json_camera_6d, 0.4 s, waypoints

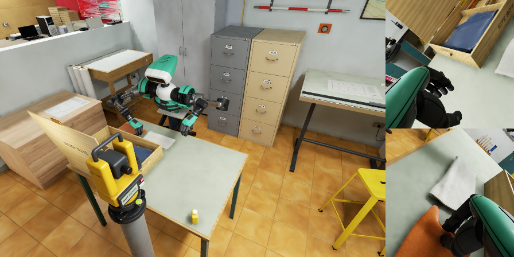R -433 37 1732, 5 82 57, 88 24 -41, 5, tips 14 28 124, 21 47 124, 4 49 124, -13 47 122, -28 49 109. L -39 22 1429, -2 82 57, 83 -31 46, 41, tips 15 -19 124, 21 -74 125, 4 -75 125, -12 -75 122, -28 -78 109. Base. Camera 1862, -1 -81 -59
{"right": {"position": [-0.433, 0.037, 1.732], "rotation": [0.473, -0.524, 0.708, 0.880, 0.239, -0.411], "gripper": 0.005, "thumb": [0.014, 0.028, 0.124], "index": [0.021, 0.047, 0.124], "middle": [0.004, 0.049, 0.124], "ring": [-0.013, 0.047, 0.122], "little": [-0.028, 0.049, 0.109]}, "left": {"position": [-0.039, 0.022, 1.429], "rotation": [-0.557, -0.484, 0.675, 0.830, -0.308, 0.464], "gripper": 0.041, "thumb": [0.015, -0.019, 0.124], "index": [0.021, -0.074, 0.125], "middle": [0.004, -0.075, 0.125], "ring": [-0.012, -0.075, 0.122], "little": [-0.028, -0.078, 0.109]}, "base": [0.000, 0.000, 0.000]}

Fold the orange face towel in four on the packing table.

{"right": {"position": [-0.440, 0.027, 1.729], "rotation": [0.466, -0.526, 0.712, 0.880, 0.189, -0.436], "gripper": 0.000, "thumb": [0.016, 0.047, 0.119], "index": [0.020, 0.038, 0.121], "middle": [0.004, 0.043, 0.122], "ring": [-0.013, 0.047, 0.122], "little": [-0.028, 0.049, 0.109]}, "left": {"position": [-0.040, 0.023, 1.428], "rotation": [-0.557, -0.484, 0.675, 0.830, -0.308, 0.464], "gripper": 0.041, "thumb": [0.015, -0.019, 0.124], "index": [0.021, -0.074, 0.125], "middle": [0.004, -0.076, 0.125], "ring": [-0.012, -0.076, 0.122], "little": [-0.028, -0.077, 0.109]}, "base": [0.000, 0.000, 0.000]}
